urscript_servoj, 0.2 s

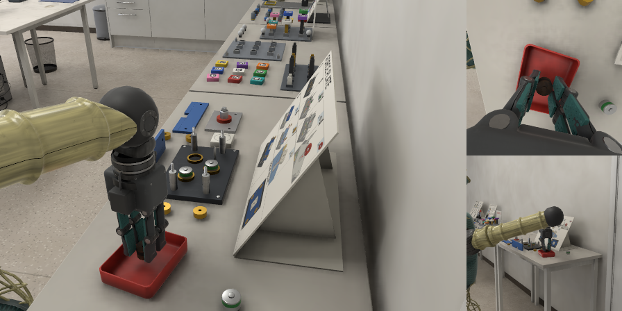R joints 119 50 64 113 106 81 -9, 678 -218 873, 1 0 -100, 92 -40 1, 27. Torso joints 463. Base. Camera 822 -769 1358, 1 87 -50, 100 0 1
servoj([2.0818, 0.8754, 1.1206, 1.9751, 1.8437, 1.4059, -0.1589])
rq_move(193)
set_torso([0.463])
set_base([0.000, 0.000, 0.0000])

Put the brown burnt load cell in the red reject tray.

servoj([2.0672, 0.8763, 1.1094, 1.9820, 1.8252, 1.3847, -0.1536])
rq_move(206)
set_base([0.000, 0.000, 0.0001])
